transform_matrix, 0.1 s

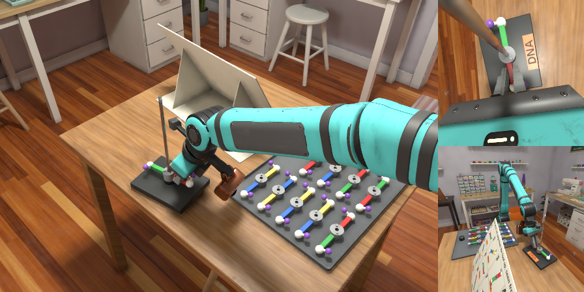R 753 189 805, 39 18 -90, 44 -90 1, 11. Camera 107 462 1524, 64 -39 -66, -52 -86 0
matrix: 0.811 0.435 0.391 0.753 0.395 -0.900 0.183 0.189 0.432 0.006 -0.902 0.805; gripper: 0.011

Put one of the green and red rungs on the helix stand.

matrix: 0.814 0.435 0.385 0.753 0.396 -0.900 0.179 0.188 0.425 0.007 -0.905 0.802; gripper: 0.000
